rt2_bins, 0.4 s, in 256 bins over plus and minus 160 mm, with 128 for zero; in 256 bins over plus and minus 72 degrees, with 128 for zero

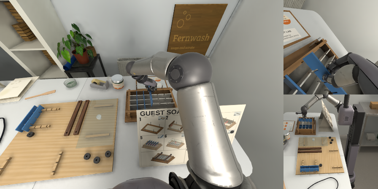R 536 -103 126, -1 0 -100, -3 -100 0, 0, tips 13 34 104, 20 45 105, 5 45 105, -8 36 47. Base. Head -6 49. Camera 130 -9 563, 66 -6 -75, -10 -100 0

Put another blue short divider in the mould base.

0 125 124 118 125 132 128 255 128 128 128 128 128 128 128 128 128 128 128 128 128 128 128 128 128
